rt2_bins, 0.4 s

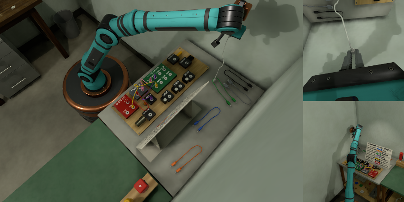R 686 649 341, -21 56 -80, -93 -36 0, 11. Camera 1059 23 1019, -39 18 -90, 55 84 -7

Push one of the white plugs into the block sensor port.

0 125 126 142 126 127 128 255
